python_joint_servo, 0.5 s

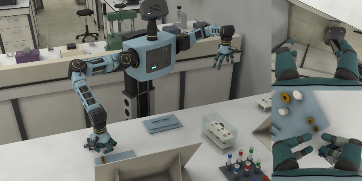R joints 35 100 -57 93 -80 71 -41, 342 -550 40, -4 6 -100, -82 -57 0, 18, tips 19 -17 109, 19 17 109, -19 17 109, -19 -17 109. L joints 97 110 -77 134 -78 106 -64, 279 402 211, 0 0 -100, 0 -100 0, 112, tips 19 66 131, 19 -66 131, -19 -66 131, -19 66 131. Torso joints 755. Base. Camera 1361 -1053 988, -72 50 -48, 59 81 -4
right.servo_j([0.610, 1.737, -0.992, 1.629, -1.389, 1.240, -0.718])
right.gripper.move(0.018)
right.move_thumb(0.019, -0.017, 0.109)
right.move_index(0.019, 0.017, 0.109)
right.move_middle(-0.019, 0.017, 0.109)
right.move_ring(-0.019, -0.017, 0.109)
left.servo_j([1.696, 1.911, -1.339, 2.336, -1.354, 1.851, -1.121])
left.gripper.move(0.112)
left.move_thumb(0.019, 0.066, 0.131)
left.move_index(0.019, -0.066, 0.131)
left.move_middle(-0.019, -0.066, 0.131)
left.move_ring(-0.019, 0.066, 0.131)
torso.move(0.755)
base.move(0.000, 0.000, 0.000)

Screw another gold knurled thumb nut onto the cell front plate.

right.servo_j([0.604, 1.719, -0.995, 1.616, -1.402, 1.229, -0.774])
right.gripper.move(0.019)
right.move_index(0.019, 0.018, 0.109)
right.move_ring(-0.019, -0.018, 0.109)
